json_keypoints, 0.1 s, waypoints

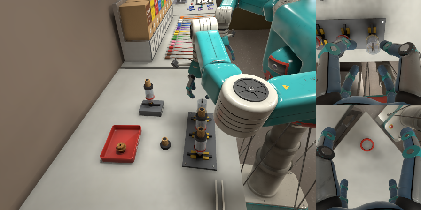R 307 -270 96, 0 0 -100, 4 100 0, 126, tips 0 -73 123, 72 0 123, 0 72 123, -72 0 123. L 406 118 159, 0 0 -100, 66 -75 0, 57, tips 0 35 123, 35 0 124, 0 -35 123, -35 0 123. Base. Camera 425 689 564, 19 -76 -63, -98 -16 -10
{"right": {"points": [306.5, -270.6, 215.5, 304.3, -343.3, 95.3, 309.5, -197.3, 95.8], "thumb": [0.0, -72.6, 123.2], "index": [72.4, 0.0, 123.3], "middle": [0.0, 72.4, 123.3], "ring": [-72.4, 0.0, 123.3]}, "left": {"points": [405.6, 117.1, 279.2, 431.4, 89.0, 159.2, 380.6, 146.3, 159.3], "thumb": [0.0, 34.9, 123.2], "index": [35.4, 0.0, 123.5], "middle": [0.0, -35.0, 122.9], "ring": [-35.3, 0.0, 123.3]}, "base": [0.0, 0.0, 0.000]}

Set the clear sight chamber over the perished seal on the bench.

{"right": {"points": [306.9, -270.3, 215.2, 304.6, -342.9, 94.9, 309.8, -196.9, 95.4]}, "left": {"points": [396.4, 107.5, 257.4, 421.7, 79.3, 137.4, 371.2, 136.2, 137.4], "thumb": [0.0, 35.6, 123.5], "index": [35.0, 0.0, 123.5], "middle": [0.0, -34.7, 122.8], "ring": [-35.9, 0.0, 123.0]}, "base": [0.3, 0.0, 0.000]}
